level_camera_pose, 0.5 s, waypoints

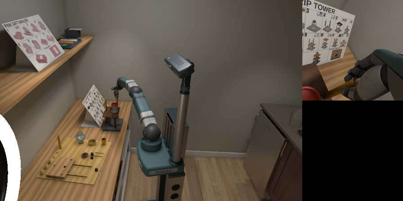R -283 971 1890, 1 100 1, -42 -1 91, 9, tips 15 34 124, 23 58 125, 6 59 125. Base. Camera 1252, 2 47 88, 100 -4 0
R429743723501600501458499591009t500500500i500500500m500500500 B500500500

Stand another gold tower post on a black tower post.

R430745723502600501457499590000t500516494i499493497m500490495
